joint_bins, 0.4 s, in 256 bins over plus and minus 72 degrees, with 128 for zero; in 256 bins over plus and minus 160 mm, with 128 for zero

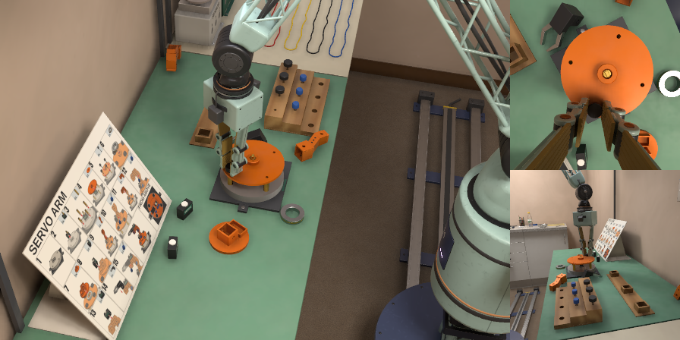R joints -2 33 117 -2 29 130, 695 16 101, 1 -2 -100, -81 58 -2, 24. Torso joints 55. Base. Camera 419 1253 1339, 12 -70 -71, -98 -21 4

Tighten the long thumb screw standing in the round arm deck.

128 128 128 129 127 184 57 128 128 128 128
